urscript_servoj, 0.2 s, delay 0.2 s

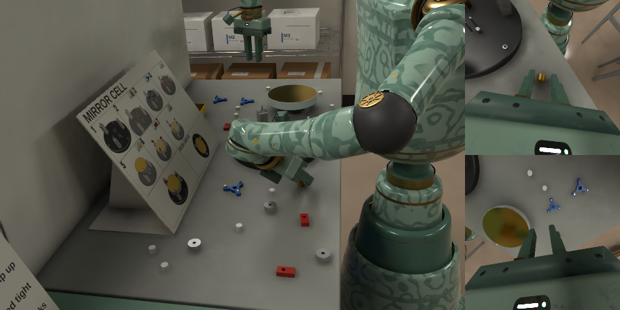R joints 103 73 -99 122 -123 106 -30, 385 -334 157, 0 0 -100, 72 -70 0, 27. L joints 73 50 -94 97 146 -95 -77, 334 185 30, -57 -41 -71, -59 81 0, 31. Torso joints 368. Base. Camera 494 1086 587, -1 -88 -48, -100 5 -8
servoj([1.7925, 1.2732, -1.7219, 2.1289, -2.1390, 1.8472, -0.5298]) # right
rq_move(193) # right
servoj([1.2671, 0.8700, -1.6327, 1.6917, 2.5542, -1.6557, -1.3490]) # left
rq_move(183) # left
set_torso([0.368])
set_base([0.000, 0.000, 0.0000])

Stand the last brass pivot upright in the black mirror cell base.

servoj([1.2403, 0.8573, -1.6311, 1.6619, 2.5365, -1.6465, -1.3745]) # left
